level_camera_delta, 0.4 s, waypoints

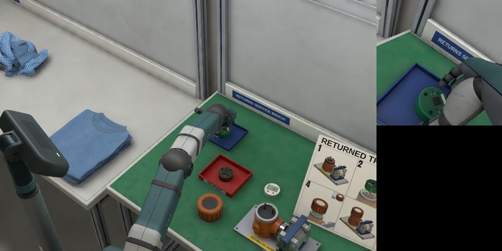R 64 1536 1517, -17 98 13, 63 0 78, 49, tips 15 3 125, 15 90 125, 6 43 74. Base. Camera 1570, -3 71 71, 100 5 0

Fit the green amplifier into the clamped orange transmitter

R498500502485455470501t500500500i500501500m500500499 B500500500
